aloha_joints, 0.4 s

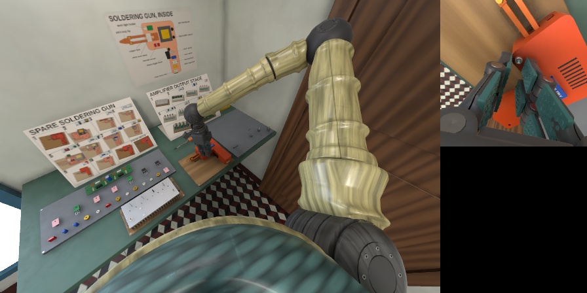R joints 121 40 45 120 -76 -67 -163, 607 -195 874, -10 -11 -99, 76 -65 0, 16. Torso joints 606. Base. Head -27 47. Camera 121 -36 1455, 61 -30 -73, -45 -89 0
[2.118, 0.699, 0.778, 2.094, -1.331, -1.163, -2.848, 0.15, 0.606, 0.000, 0.000, 0.000, -0.463, 0.819]

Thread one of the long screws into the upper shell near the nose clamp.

[2.118, 0.699, 0.779, 2.097, -1.344, -1.166, -2.926, 0.00, 0.606, 0.000, 0.000, 0.000, -0.460, 0.818]
